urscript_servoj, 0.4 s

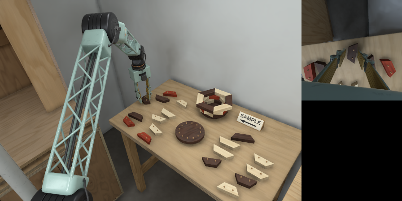R joints -34 55 77 0 48 -40, 810 518 38, 0 0 -100, 96 -27 0, 53. Torso joints 155. Base. Camera 44 -459 927, 52 62 -60, 70 -71 -13
servoj([-0.5875, 0.9602, 1.3461, -0.0031, 0.8380, -0.7064])
rq_move(179)
set_torso([0.155])
set_base([0.000, 0.000, 0.0000])

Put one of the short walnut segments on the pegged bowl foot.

servoj([-0.5876, 0.9655, 1.3543, -0.0028, 0.8186, -0.7063])
set_base([0.000, 0.000, -0.0001])
